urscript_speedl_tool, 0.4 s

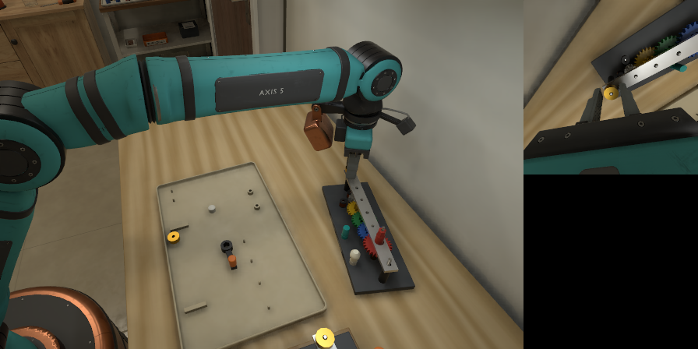R 177 498 544, 0 100 0, -22 0 -98, 31. Camera 1381, -3 69 73, 100 4 0

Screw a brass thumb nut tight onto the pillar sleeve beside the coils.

speedl(in_tool([-0.001, 0.001, 0.000, 0.00, 0.00, 0.00]), a=5)
rq_move(254)
